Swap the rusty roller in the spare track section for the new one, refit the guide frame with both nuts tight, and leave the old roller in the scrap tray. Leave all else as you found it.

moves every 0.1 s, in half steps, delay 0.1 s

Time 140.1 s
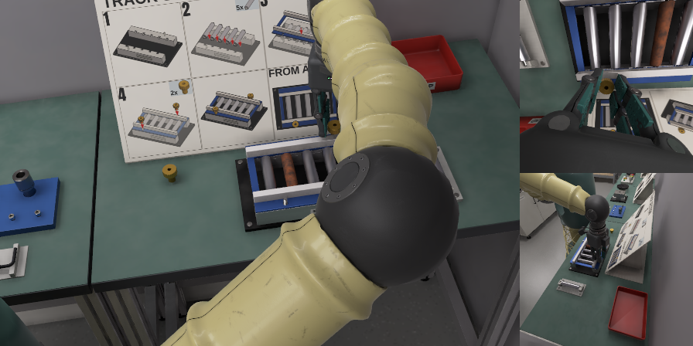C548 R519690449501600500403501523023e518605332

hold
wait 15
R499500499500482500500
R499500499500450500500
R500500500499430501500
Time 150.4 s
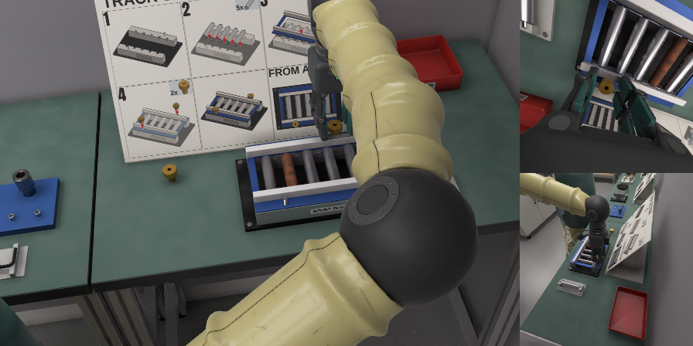C548 R519690449500600499400500492037e522609332

R499498499500552500500
R500500500500530500500
hold
hold
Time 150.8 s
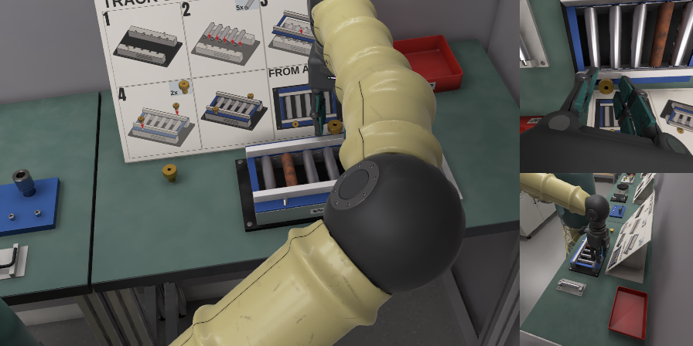C548 R519690449501600499403501523037e520607332

hold
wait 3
R500500500500500500464
hold
hold
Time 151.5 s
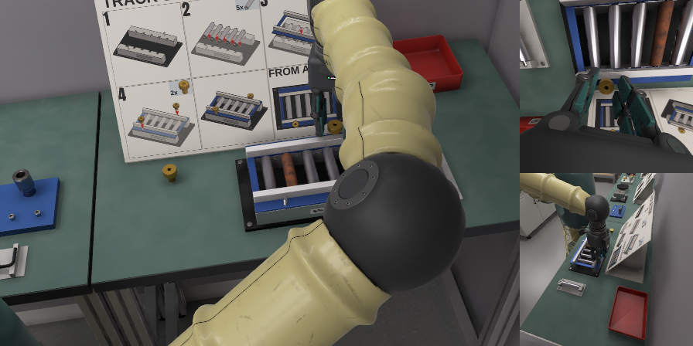C548 R519690449501600499403501523023e520607332

hold
hold
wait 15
R500500500500490500500
R500500500500460500500
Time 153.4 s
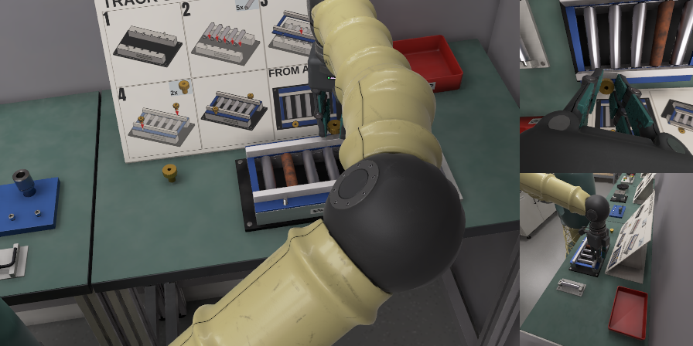C548 R519690449501600499402501522022e520607332

R500500500500434500500
R500498500500424500500
R500498500499422501500
R500498500499422501500
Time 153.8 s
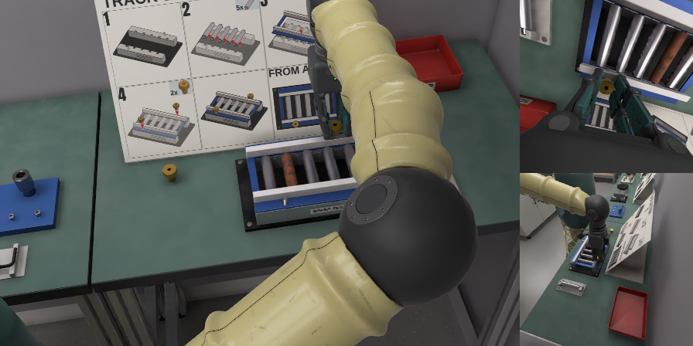C548 R519690449501600500404501473022e525613331

R500498500500422500500
R500500500500422500500
R500500500500424500500
R500500500499424501500
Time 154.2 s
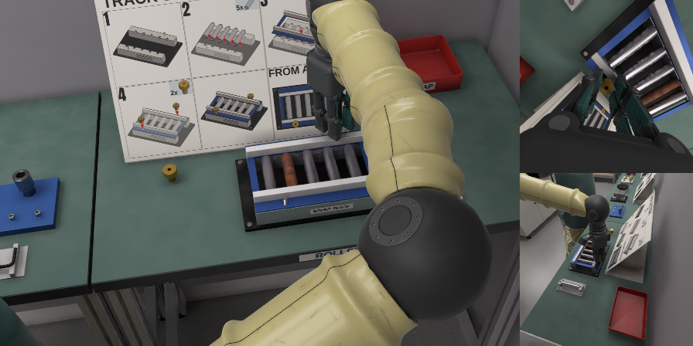C548 R519690449501600500436501423022e528619330

R500498500499422501500
R500498500499422501500
R500498500499424501500
R500498500499424501500
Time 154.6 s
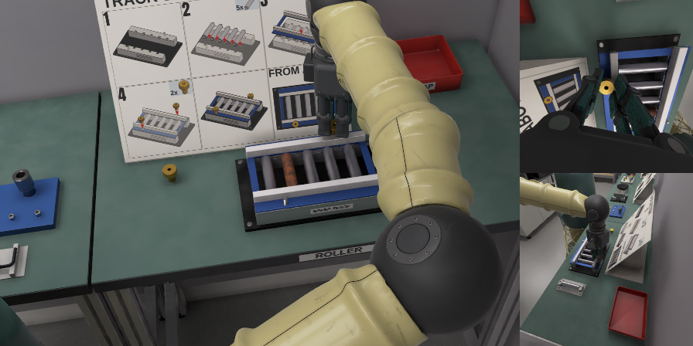C548 R519690449501600500490500400022e531625330

R499498499500422500500
R499500499500422500500
R499500499499422501500
R499500501499422501500
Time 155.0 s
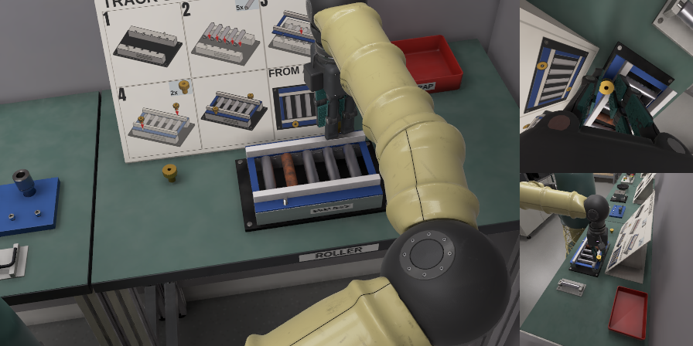C548 R519690449501600500548500412022e534630330

R499500501499422501500
R499500501500424500500
R499498499500424500500
R499498499500432500500
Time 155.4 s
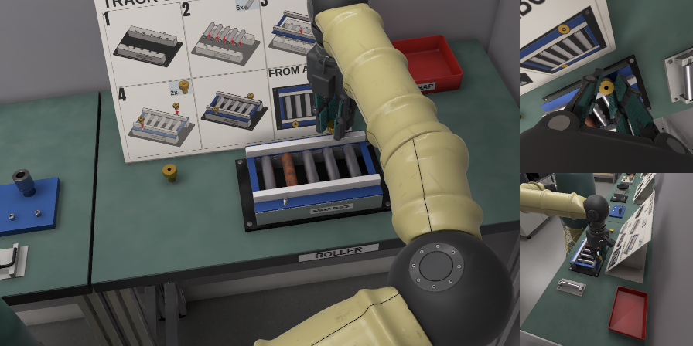C548 R519690449500600500589500454022e536635330

R499500499500462500500
hold
hold
R500500500500500500500
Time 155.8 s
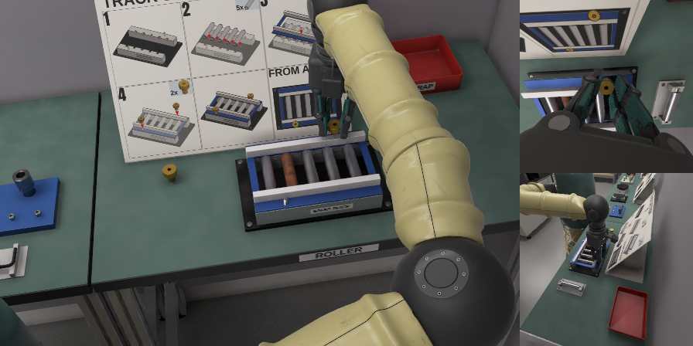C548 R519690449500600500597500478022e536636330

R500498500
hold
hold
R501496501
hold
R500500500
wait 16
R500500500500500500515
R500500500500500500513
hold
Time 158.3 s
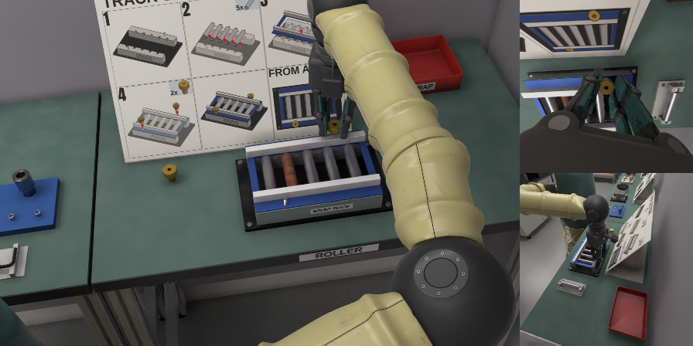C548 R519690449500600500597500477029e536636330

hold
hold
hold
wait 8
R499500501500512500500
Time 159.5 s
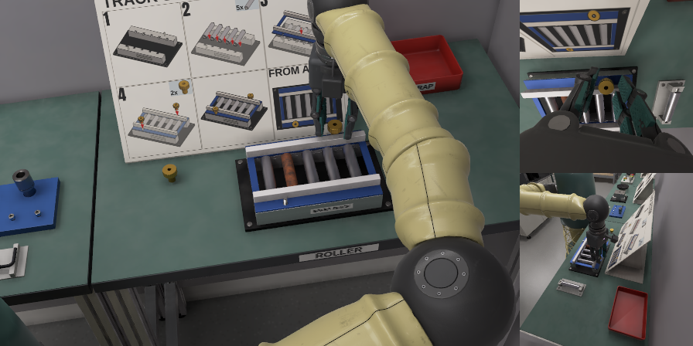C548 R519690449500600500597500477036e536636330

R499500501500536500500
R499498499500554500500
R499498499500560500500
R500500500500560500500
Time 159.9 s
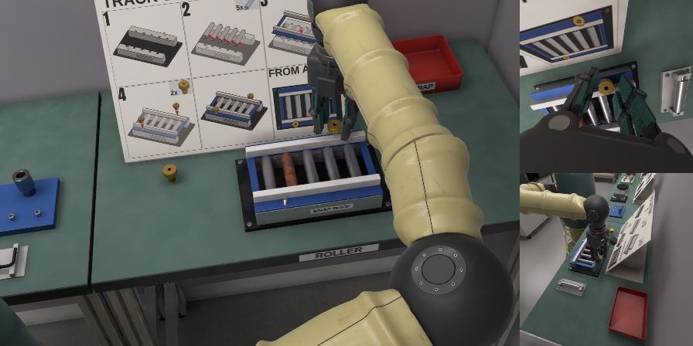C548 R519689449500600500586500450035e535633330

R499500501500560500500
R499500501500560500500
R500498500500560500500
R500500500500560500500
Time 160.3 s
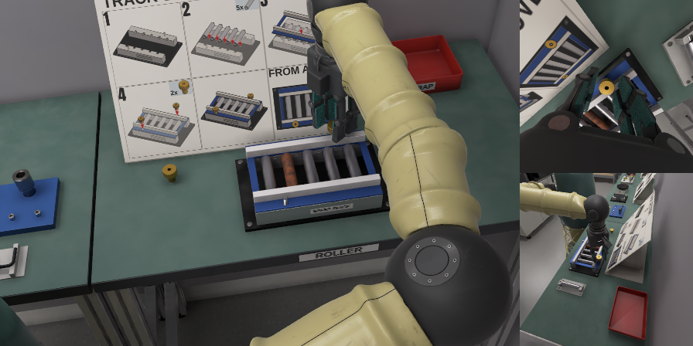C548 R519690449500600500554500416035e533630330

R500500500501560499500
R500498500501560499500
R499498499500558500500
R500500500500558500500
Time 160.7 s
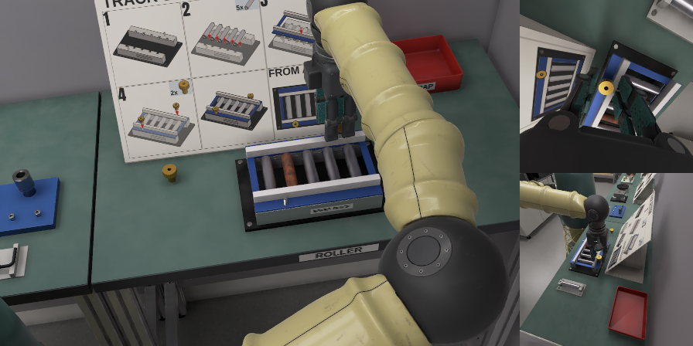C548 R519690449501600500511500401035e532626330

R500500500500560500500
R499498501500560500500
R499500501500560500500
R500498500500560500500
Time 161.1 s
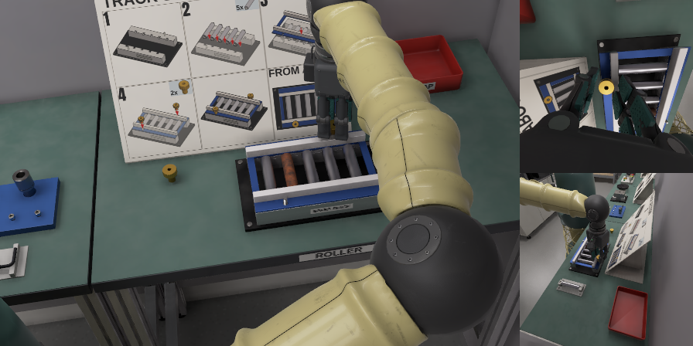C548 R519690449501600500465500406035e530622330

R499498499500560500500
R499500499500560500500
R500500500500560500500
R499498501501560499500
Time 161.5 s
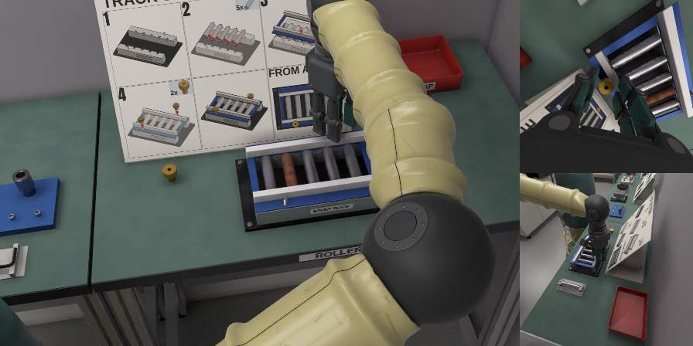C548 R519690449501600499427500432035e527617331

R497500500501560499500
R499500499500560500500
R501498499500558500500
R501498501500558500500
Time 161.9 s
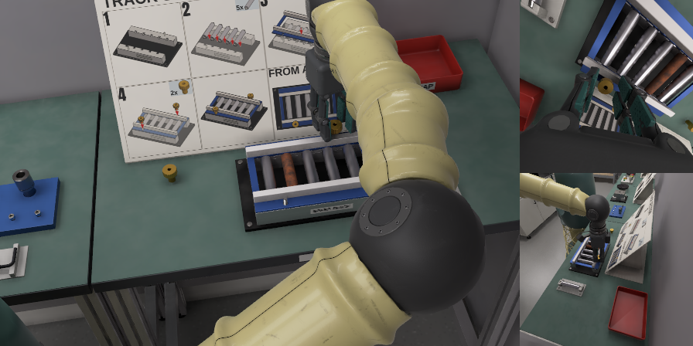C548 R519690449501600499404501472035e524613331

R499498501500560500500
R499500501500560500500
R500500500500548500500
R500498500500524500500
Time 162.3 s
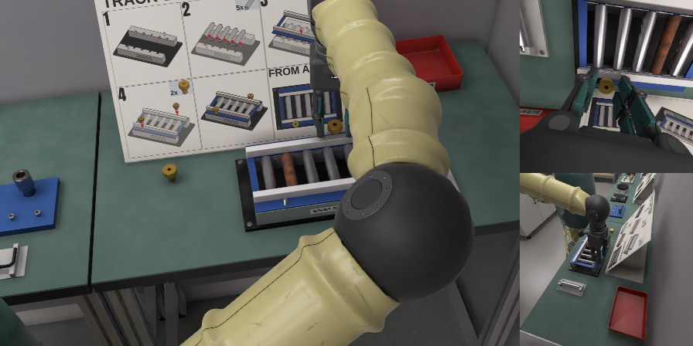C548 R519690449500600499401500517035e521609332

hold
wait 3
R499500499
hold
hold
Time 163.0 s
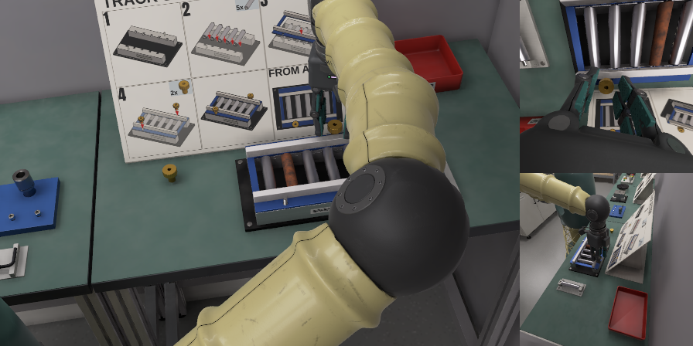C548 R519689449500600499403500522035e521608332

R500500500500500500465
hold
hold
hold
hold
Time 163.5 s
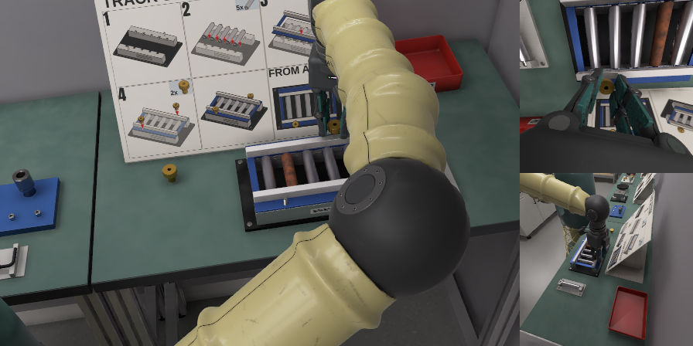C548 R519690449500600499403500522023e521608332

hold
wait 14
R500500500500486500500
R500500500500454500500
R500500500500430500500
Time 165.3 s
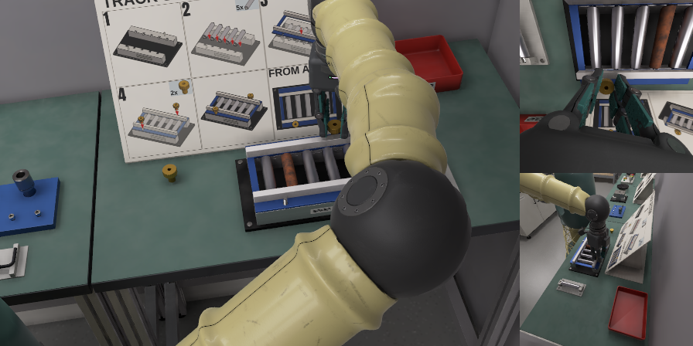C548 R519690449500600499400500507022e522610331

R500500500500422500500
R500500500500422500500
R500498500500424500500
R500498500500424500500
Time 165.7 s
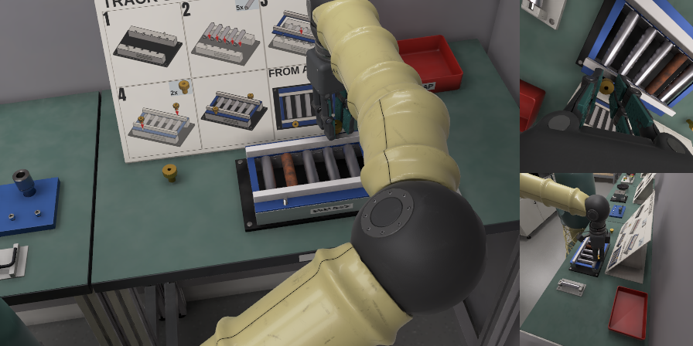C548 R519689449501600499414500449022e527616331

R500498500500422500500
R500498500500422500500
R500498500500422500500
R500498500500422500500
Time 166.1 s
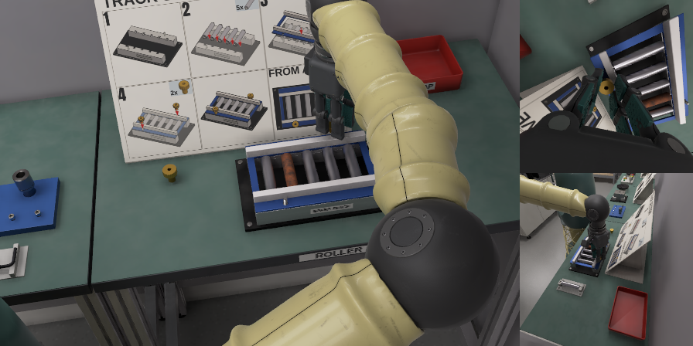C548 R519689449501600500458500409022e530622330

R500498500499424501500
R500498500499424501500
R500498500500422500500
R500498500500422500500
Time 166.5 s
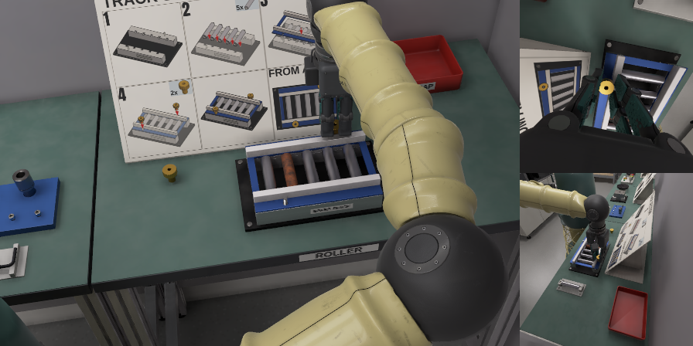C548 R519689449501600500516500401022e533627330

R500498500500422500500
R497498500500422500500
R497498500500424500500
R497498500499424501500
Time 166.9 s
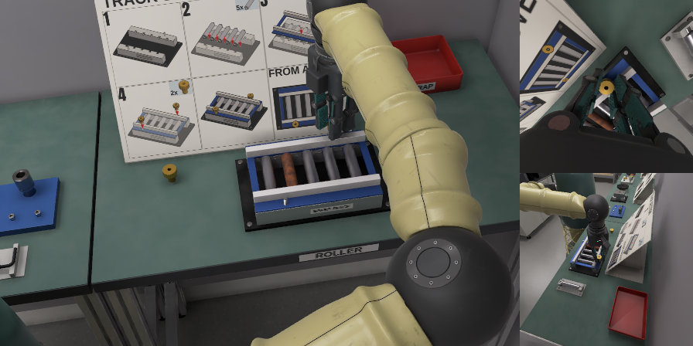C548 R519689449501600501568500427022e535632330

R499498501499422501500
R500498500500422500500
R500498500500438500500
R500498500500468500500
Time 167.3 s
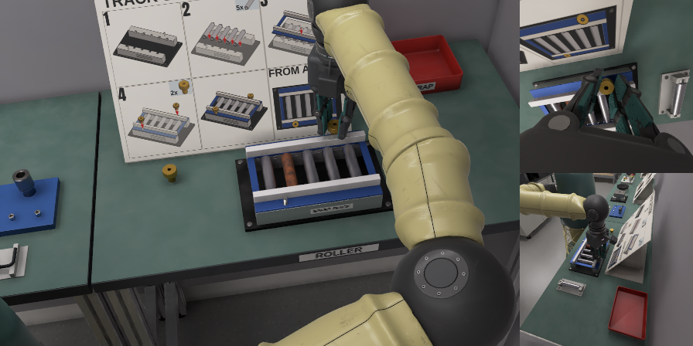C548 R519689449500600500597500474022e536636330

hold
hold
R500500500500500500500
R500498500
hold
R499496499
hold
R500500500
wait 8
R499500499
hold
hold
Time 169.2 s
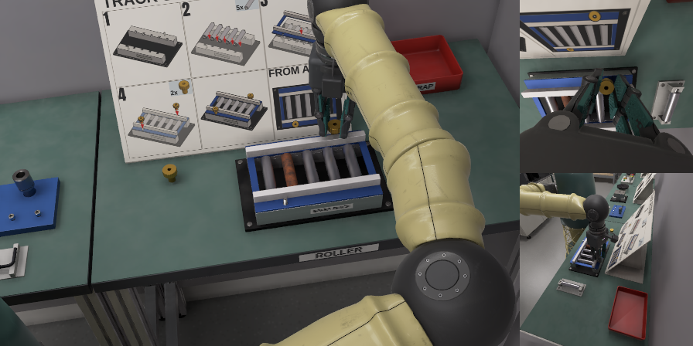C548 R519689449500600501598500478022e536636330

hold
R500500500
hold
hold
hold
R500500500500500500514
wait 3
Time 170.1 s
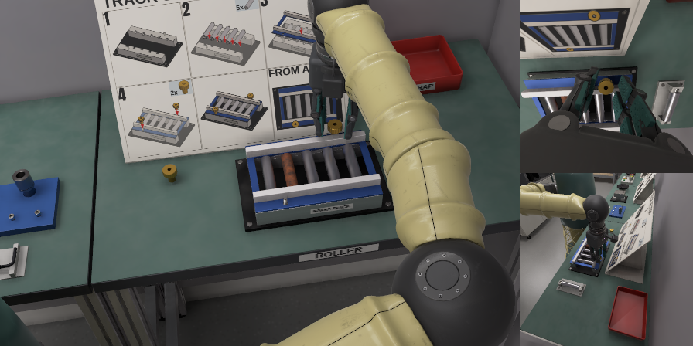C548 R520689449500600501598500478036e536637330

hold
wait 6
R499500501500508500500
R499500501500530500500
R499498499500552500500
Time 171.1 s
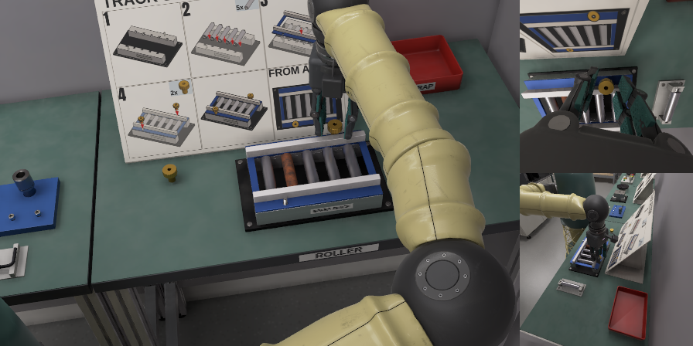C548 R519690450500600501596500472037e536636330

R499498499500560500500
R500500500500560500500
R500500500500560500500
R500498500500560500500
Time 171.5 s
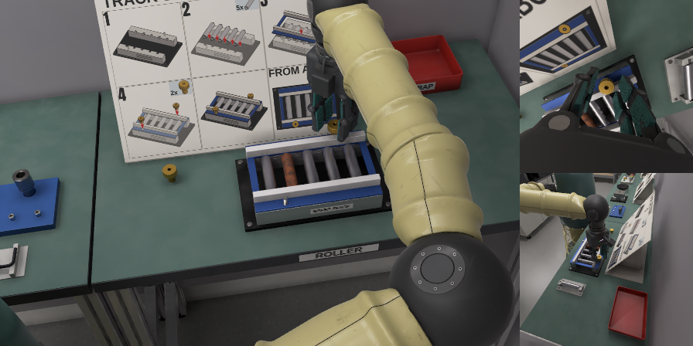C548 R519690449500600500574500433037e535632330

R499498501500560500500
R499500501500560500500
R500502500500560500500
R500498500501558499500
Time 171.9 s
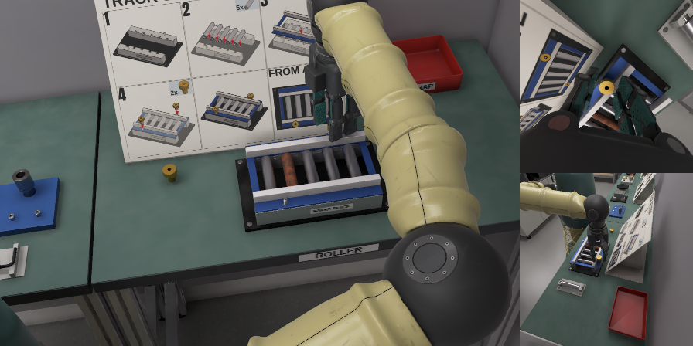C548 R519690450500600500536500407037e533629330

R497498500501558499500
R497500500500560500500
R500500500500560500500
R500498500500560500500
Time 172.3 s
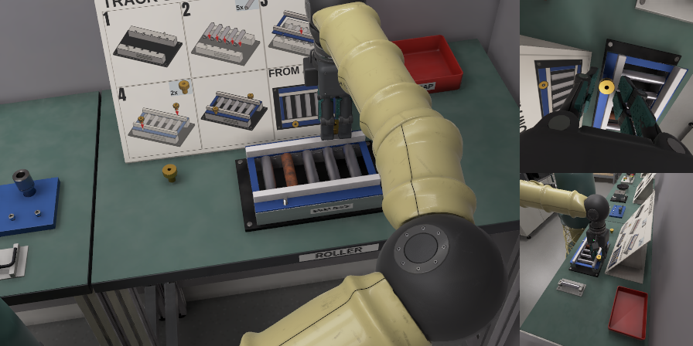C548 R519690450501600500491500400037e531624330

R499498499500560500500
R501500499500560500500
R500500500500560500500
R500498500500560500500
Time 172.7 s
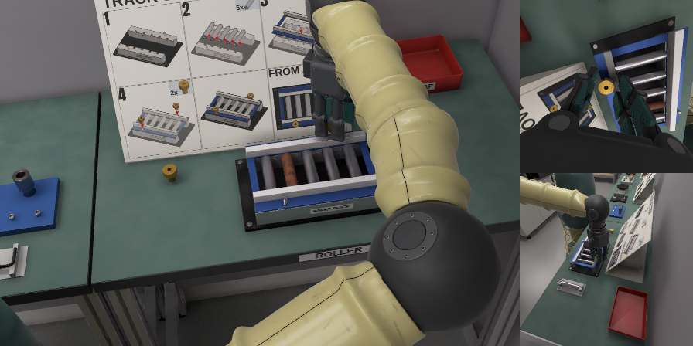C548 R520689449501600500447500415037e529620330

R500498500500560500500
R500498500500560500500
R500500500500560500500
R500500500501560499500
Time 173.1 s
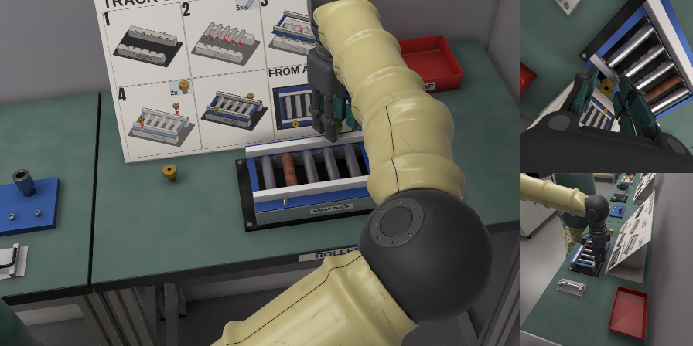C548 R520689449501600499414500448037e526616331

R497500500501558499500
R497498500500558500500
R500500500500560500500
R500500500500560500500
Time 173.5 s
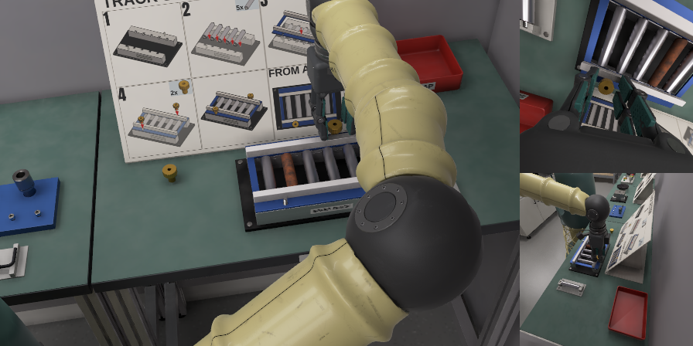C548 R519689449501600499400501492037e523612331

R500498500500552500500
R499498501500530500500
hold
hold
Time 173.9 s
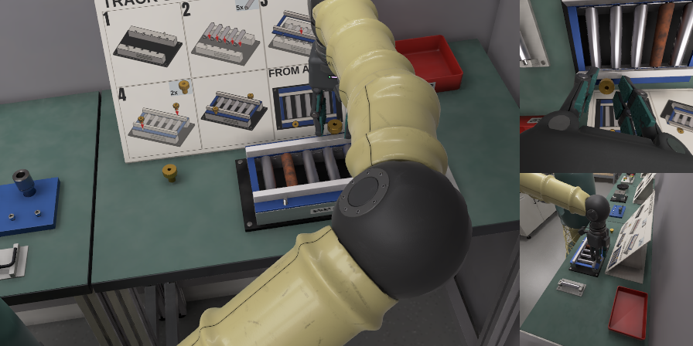C548 R519689449500600499403501523037e521609332

hold
R500500500
hold
hold
R499500499500500500464
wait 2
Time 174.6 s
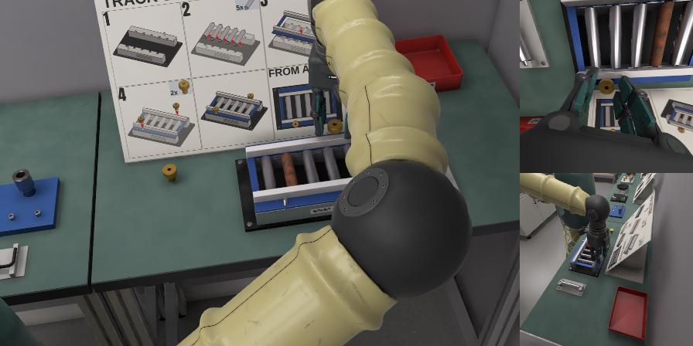C548 R519690449500600499403501522032e522609332

hold
hold
hold
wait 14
R500498500500490500500
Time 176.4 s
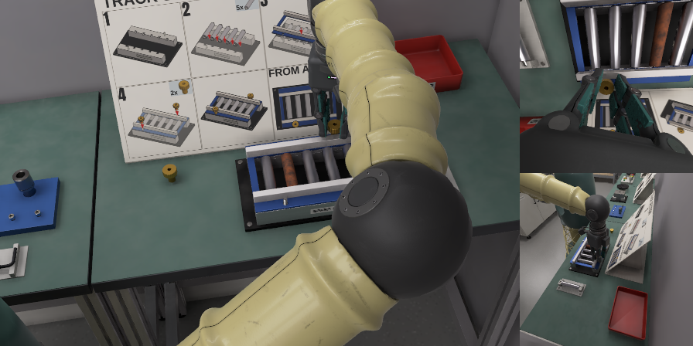C548 R519689449500600499402501522022e522609332

R500498500500460500500
R500498500500434500500
R501498501500424500500
R500498500500422500500
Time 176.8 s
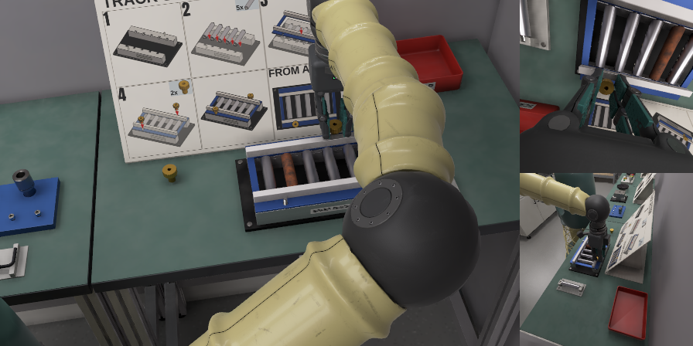C548 R519689449501600499402501479022e525614331

R500498500500422500500
R500498500500422500500
R500498500500424500500
R501498501500424500500
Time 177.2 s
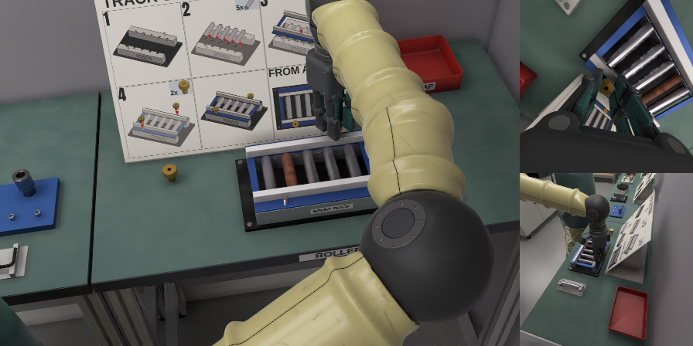C548 R519689449502600500431501428022e528619330

R500498500499422501500
R500498500499422501500
R500498500500422500500
R500498500500424500500
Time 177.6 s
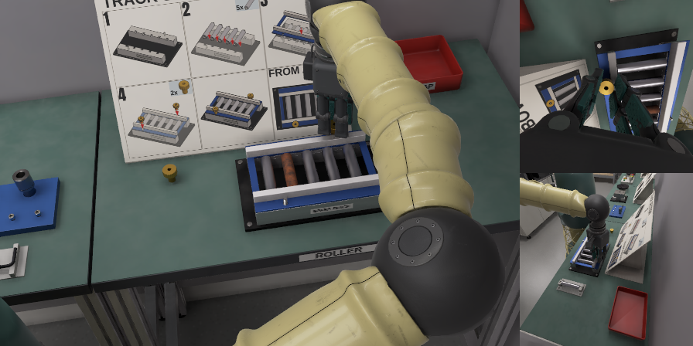C548 R520689449502600500484501401022e532625330

R500498500499424501500
R500498500499422501500
R500500500500422500500
R499500501500422500500
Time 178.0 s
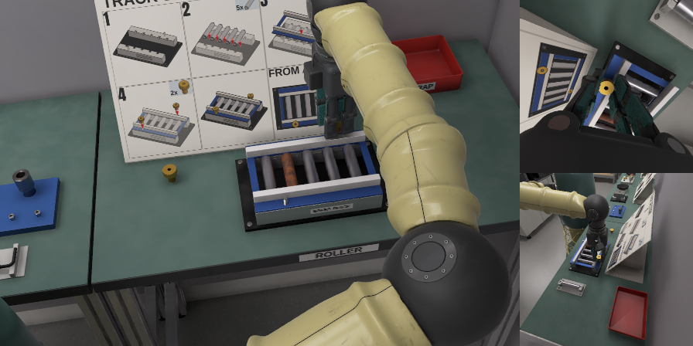C548 R520689449501600501542500409022e534630329

R499500501500422500500
R497500500500422500500
R497500500500424500500
R499500499499424501500
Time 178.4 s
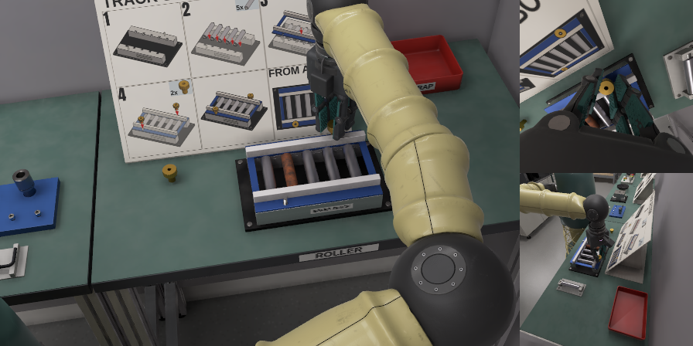C548 R519689449500600501586500448022e536635330

R499498499499432501500
R499498499500462500500
hold
hold
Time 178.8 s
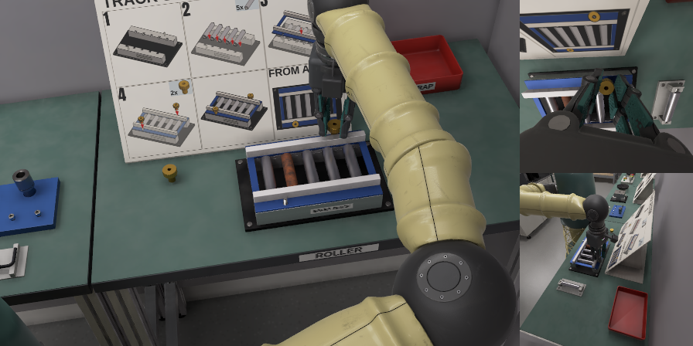C548 R519689449500600501598500478022e536637330

R500500500500500500500
R500498500
R499498499
R500500500
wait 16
R500500500500500500515
R500500500500500500513
hold
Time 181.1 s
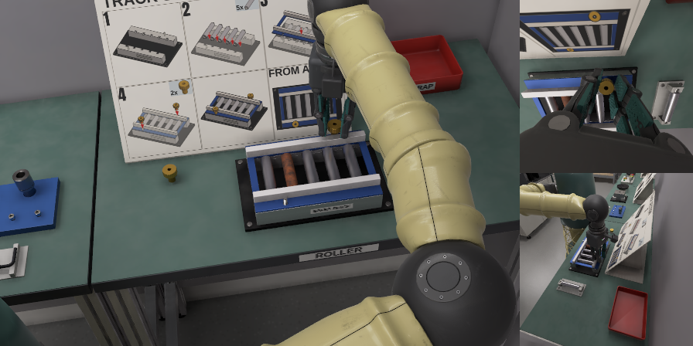C548 R520689449500600501598500478039e536637330

hold
hold
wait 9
R497498500500500500465
hold
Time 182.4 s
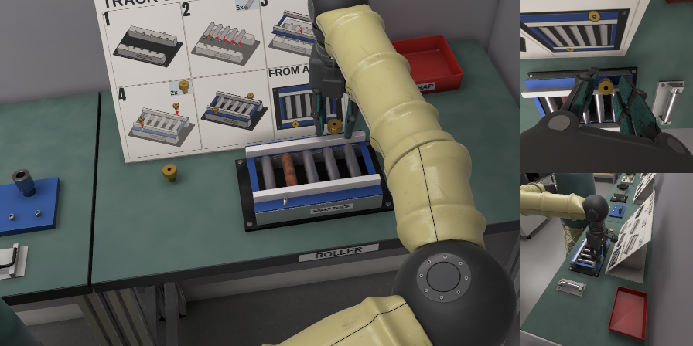C548 R519689449500600501598500478035e536637330

R500500500
hold
hold
hold
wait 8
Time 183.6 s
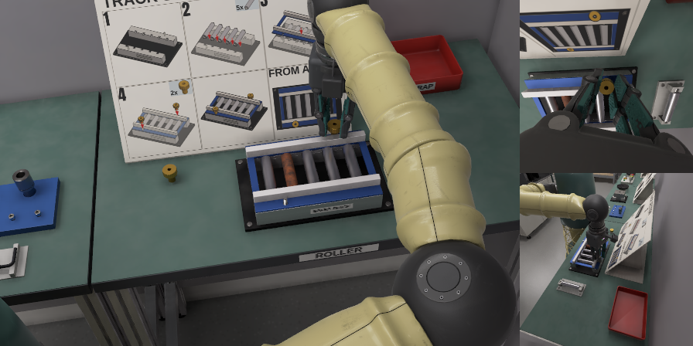C548 R519689449500600501598500478022e536637330

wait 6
R500500500500500500514
R500500500500500500513
hold
hold
hold
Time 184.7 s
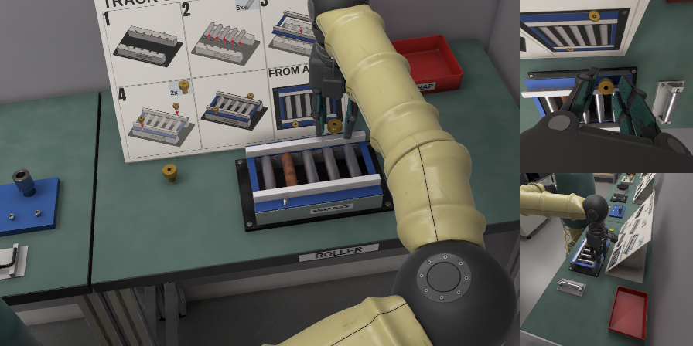C548 R519689449500600501598500478036e536637330

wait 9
R499500501500508500500
R499500501500530500500
R500498500500552500500
R499498499500560500500
